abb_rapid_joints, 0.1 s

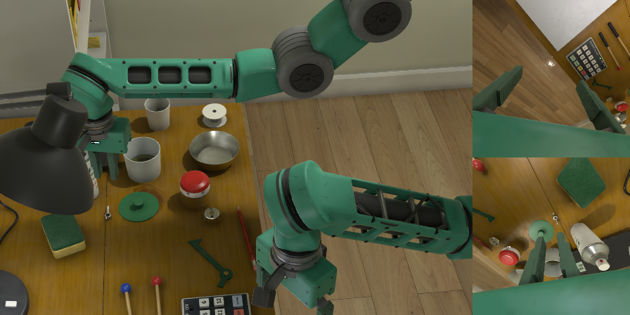R joints 34 20 13 63 140 119 64, 457 -543 119, -1 1 -100, 66 -75 -1, 22. L joints -27 31 -8 95 108 161 135, 476 -4 253, 0 0 -100, 0 -100 0, 104. Torso joints 466. Base. Camera 969 463 1205, -47 -56 -69, -76 65 -1
T_ROB_R: MoveAbsJ [33.9,19.8,13.3,62.6,139.9,118.6,64.5], vmax, fine, tool0;
T_ROB_R: g_MoveTo 21.7;
T_ROB_L: MoveAbsJ [-26.7,31.2,-8.4,94.7,108.4,161.0,135.2], vmax, fine, tool0;
T_ROB_L: g_MoveTo 104.0;
Set_torso [465.7];
Set_base [0.0,0.0,0.0];

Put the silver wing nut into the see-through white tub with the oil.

T_ROB_R: MoveAbsJ [33.8,24.9,8.1,55.2,145.6,107.2,63.1], vmax, fine, tool0;
T_ROB_L: MoveAbsJ [-26.7,31.2,-8.4,94.6,108.3,161.3,134.9], vmax, fine, tool0;
Set_base [0.0,0.3,0.0];
